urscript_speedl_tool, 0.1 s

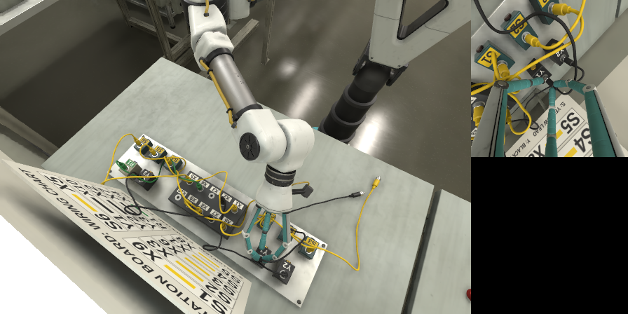R 52 600 48, -14 77 -63, -19 -64 -74, 20, tips 0 -21 199, 9 11 201, -7 11 200. Base. Camera 688, -2 89 46, 100 2 0

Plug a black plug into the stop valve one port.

speedl(in_tool([0.000, 0.000, 0.000, 0.00, 0.00, 0.00]), a=5)
rq_move(248)
set_thumb([0.000, 0.000, 0.000])
set_index([0.000, 0.000, 0.000])
set_middle([-0.019, 0.017, 0.009])
set_base([0.000, 0.000, 0.00])
